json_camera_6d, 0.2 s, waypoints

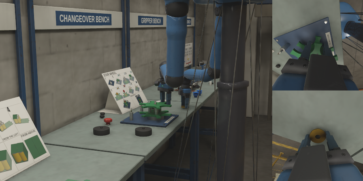R 342 105 2572, 1 99 17, -27 -16 95, 55. L 183 75 2295, 1 98 17, 62 13 -77, 42. Base. Camera 571, -1 -99 -17
{"right": {"position": [0.342, 0.105, 2.572], "rotation": [-0.964, 0.057, -0.261, -0.267, -0.160, 0.950], "gripper": 0.055}, "left": {"position": [0.183, 0.075, 2.295], "rotation": [0.784, -0.118, 0.609, 0.620, 0.127, -0.774], "gripper": 0.042}, "base": [0.000, 0.000, 0.000]}

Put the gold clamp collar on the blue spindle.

{"right": {"position": [0.337, 0.078, 2.561], "rotation": [-0.964, 0.057, -0.261, -0.267, -0.160, 0.950], "gripper": 0.045}, "left": {"position": [0.183, 0.063, 2.292], "rotation": [0.782, -0.119, 0.612, 0.624, 0.127, -0.771], "gripper": 0.042}, "base": [0.000, 0.000, 0.000]}
